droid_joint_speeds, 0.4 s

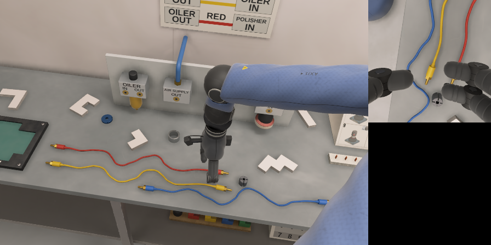R joints 110 40 -123 119 -66 5 155, 661 -213 1025, 0 1 -100, 98 18 0, 35, tips 0 -31 158, 15 26 160, -15 26 160. Torso joints 813. Base. Camera 77 -197 1883, 66 8 -75, 16 -99 3

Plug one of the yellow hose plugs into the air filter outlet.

[-0.30, 0.16, 0.05, -0.15, 0.02, -0.23, 0.26, 0.80, 0.000, 0.005, -0.001, 0.000, -0.002, -0.001, 0.000, -0.002, -0.001, 0.002, 0.000, 0.000, 0.000]
